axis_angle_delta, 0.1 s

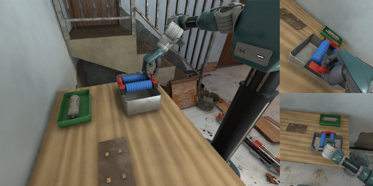R 420 -191 123, 2 5 -100, 100 3 2, 8, tips 14 35 124, 23 58 125, 6 58 124, -10 43 56, -22 42 51. Camera 646 364 432, -23 -79 -57, -96 29 -1

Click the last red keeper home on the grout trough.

position: 0.0 0.0 0.0; rotation: -0.23 0.97 0.05 0.2; gripper: 1.0; thumb: 0.0 -0.1 0.0; index: 0.0 0.1 0.0; middle: 0.0 0.2 0.0; ring: 0.0 0.0 0.0; little: 0.1 0.0 0.0
